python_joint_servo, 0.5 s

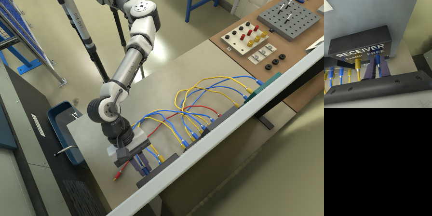R joints -6 101 96 62 117 67 -65, 987 -272 212, 71 2 -71, 3 -100 0, 14. Torso joints 676. Base. Camera 1066 -259 769, -35 24 -90, 58 82 -1
arm.servo_j([-0.101, 1.768, 1.679, 1.076, 2.040, 1.170, -1.138])
arm.gripper.move(0.014)
torso.move(0.676)
base.move(0.000, 0.000, 0.000)

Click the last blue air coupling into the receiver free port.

arm.servo_j([-0.099, 1.770, 1.679, 1.073, 2.040, 1.177, -1.143])
arm.gripper.move(0.026)
